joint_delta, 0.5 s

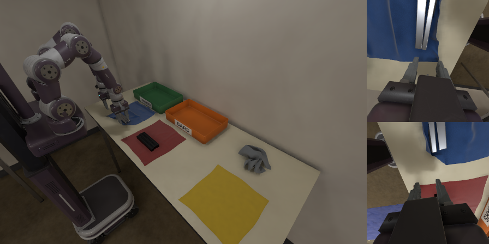R joints -14 6 54 102 1 18 -77, 341 -117 98, 0 1 -100, 100 0 0, 40. L joints -14 39 6 128 0 7 -75, 359 113 89, 1 0 -100, -100 0 -1, 47. Torso joints 800. Base. Camera 32 -1020 760, 53 58 -62, 73 -69 -3

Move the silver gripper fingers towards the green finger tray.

R523488500514487501485500 L462526484446500547539500 B500500500
